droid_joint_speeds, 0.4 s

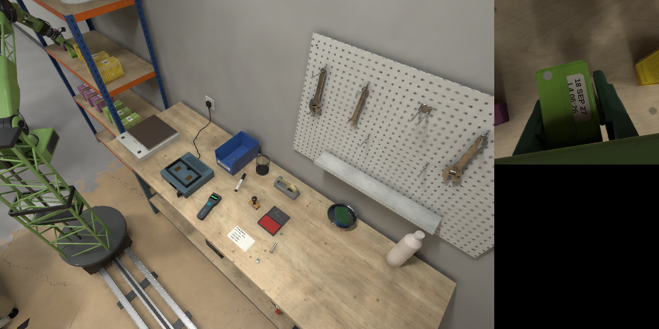R joints -4 56 71 -46 42 91, 1130 -36 267, 34 -46 -82, -81 -59 0, 40. Torso joints 884. Base. Camera -1165 -1007 1299, 64 -11 -76, -17 -98 0

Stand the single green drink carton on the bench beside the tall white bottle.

[-0.03, -0.09, 0.02, 0.04, 0.07, -0.04, 0.71, 0.000, 0.000, 0.000, 0.000]
